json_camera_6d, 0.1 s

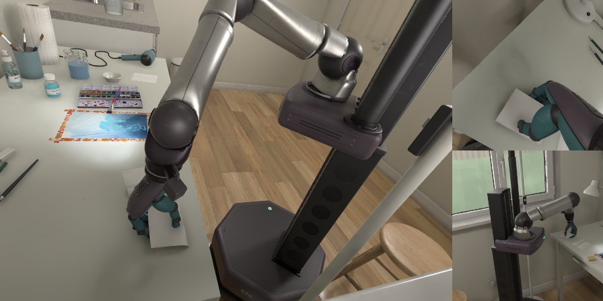R -130 162 498, 27 73 63, -92 39 -6, 25, tips 15 25 124, 20 65 124, 4 64 124, -12 66 122, -28 68 109. Camera 457, 19 -80 -57
{"arm": {"position": [-0.130, 0.162, 0.498], "rotation": [0.286, 0.562, -0.777, -0.920, 0.387, -0.059], "gripper": 0.025, "thumb": [0.015, 0.025, 0.124], "index": [0.020, 0.065, 0.124], "middle": [0.004, 0.064, 0.124], "ring": [-0.012, 0.066, 0.122], "little": [-0.028, 0.068, 0.109]}}

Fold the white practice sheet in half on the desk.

{"arm": {"position": [-0.133, 0.164, 0.499], "rotation": [0.294, 0.560, -0.775, -0.952, 0.245, -0.184], "gripper": 0.024, "thumb": [0.015, 0.027, 0.123], "index": [0.021, 0.068, 0.125], "middle": [0.004, 0.066, 0.125], "ring": [-0.012, 0.063, 0.122], "little": [-0.028, 0.065, 0.109]}}
